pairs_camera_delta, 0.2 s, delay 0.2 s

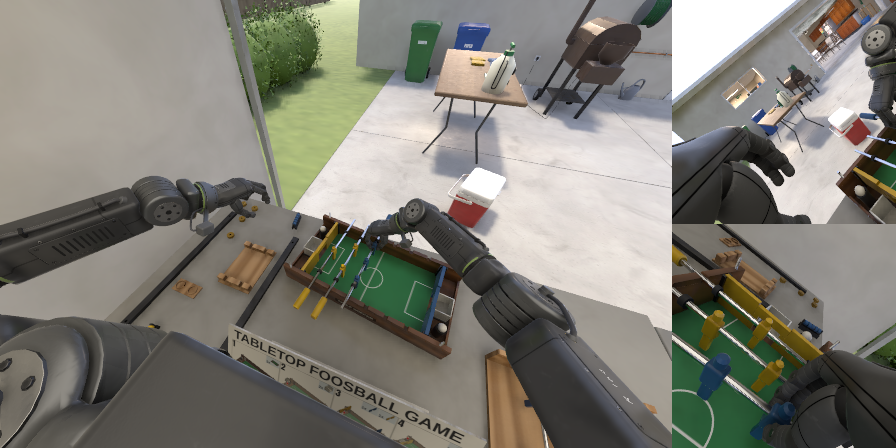R 124 71 727, -3 71 70, -88 -36 32, 9, tips 13 28 104, 20 49 105, 6 49 105, -8 36 47, -18 35 43. L -194 -43 560, 27 38 88, -61 78 -15, 35, tips 13 -16 104, 20 -63 106, 5 -63 105, -8 -33 56, -18 -33 50. Base. Camera 681, 0 -66 -75

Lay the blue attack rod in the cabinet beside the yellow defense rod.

R: position x=+0 y=+7 z=+9 grip=-9 thumb thumb_x=+1 thumb_y=+19 thumb_z=-7 index index_x=-2 index_y=-10 index_z=-4 middle middle_x=-2 middle_y=-9 middle_z=-5 ring ring_x=+0 ring_y=-1 ring_z=+0 little little_x=+0 little_y=+0 little_z=+0 | L: position x=+0 y=+0 z=+0 rotation rx=+0.0 ry=+0.0 rz=+0.0 grip=-1 thumb thumb_x=+0 thumb_y=-1 thumb_z=+0 index index_x=+0 index_y=+0 index_z=+0 little little_x=+0 little_y=+0 little_z=+0 | base forward=+0 left=+0 turn_left=+0.0
